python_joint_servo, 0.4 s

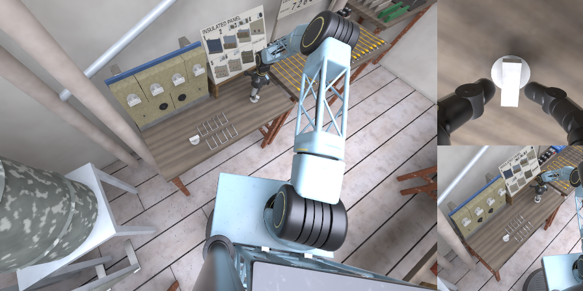R joints 6 69 19 75 -29 40 47, 845 81 57, -1 0 -100, 92 -38 -1, 31, tips 0 -28 175, 30 125 157, 0 26 178, -30 124 157. Torso joints 636. Base. Camera 1 212 1015, 41 6 -91, 14 -99 0
arm.servo_j([0.099, 1.213, 0.340, 1.314, -0.506, 0.707, 0.819])
arm.gripper.move(0.031)
arm.move_thumb(0.000, -0.028, 0.175)
arm.move_index(0.030, 0.125, 0.157)
arm.move_middle(0.000, 0.026, 0.178)
arm.move_ring(-0.030, 0.124, 0.157)
torso.move(0.636)
base.move(0.000, 0.000, 0.000)

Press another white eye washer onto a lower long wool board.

arm.servo_j([0.093, 1.232, 0.329, 1.311, -0.510, 0.677, 0.824])
arm.gripper.move(0.021)
arm.move_thumb(0.000, -0.027, 0.176)
arm.move_index(0.030, 0.126, 0.156)
arm.move_middle(0.000, 0.024, 0.178)
arm.move_ring(-0.030, 0.125, 0.157)
